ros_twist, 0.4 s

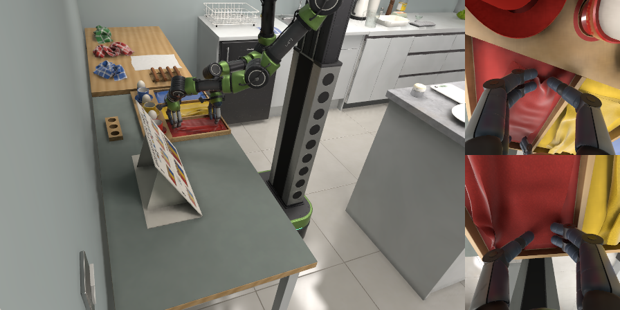R 358 -78 826, 0 -2 -100, 1 -100 2, 26, tips 0 -22 146, 12 21 146, -12 21 147. L 568 -83 823, -1 3 -100, 24 -97 -3, 15, tips 0 16 142, 12 -16 144, -12 -16 144. Base. Camera 874 1280 1685, -34 -73 -60, -93 37 8

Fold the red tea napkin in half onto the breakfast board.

right_twist: {linear: {x: 0.000, y: 0.005, z: -0.002}, angular: {x: 0.00, y: 0.00, z: 0.00}}
right_gripper: {position: 0.012}
right_thumb: {thumb_x: 0.000, thumb_y: 0.031, thumb_z: -0.010}
right_index: {index_x: 0.000, index_y: -0.017, index_z: -0.004}
right_middle: {middle_x: 0.000, middle_y: -0.019, middle_z: -0.005}
left_twist: {linear: {x: -0.004, y: 0.010, z: 0.000}, angular: {x: 0.00, y: 0.00, z: 0.00}}
left_gripper: {position: 0.000}
left_thumb: {thumb_x: 0.000, thumb_y: -0.004, thumb_z: 0.003}
left_index: {index_x: 0.000, index_y: 0.009, index_z: 0.001}
left_middle: {middle_x: 0.000, middle_y: 0.008, middle_z: 0.000}
cmd_vel: {linear: {x: 0.000, y: 0.000}, angular: {z: 0.000}}
